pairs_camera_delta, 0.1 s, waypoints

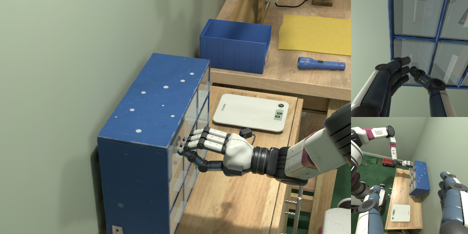R 304 -555 1404, -34 89 -30, -93 -36 -2, 126, tips 0 -75 145, 23 74 147, 0 74 147, -23 74 147. L 27 71 1302, -96 -15 23, 1 83 56, 0, tips 0 9 144, 23 -6 146, 0 -6 146, -23 -6 146. Camera 1040, -1 -83 -56

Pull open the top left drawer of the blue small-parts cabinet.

R: position x=+0 y=+0 z=+0 rotation rx=+0.0 ry=+0.2 rz=+0.1 | L: position x=+9 y=+2 z=-2 rotation rx=+0.2 ry=+0.7 rz=-0.4 thumb thumb_x=+0 thumb_y=-23 thumb_z=-13 index index_x=+0 index_y=+13 index_z=-6 middle middle_x=+0 middle_y=+13 middle_z=-6 ring ring_x=+0 ring_y=+13 ring_z=-6
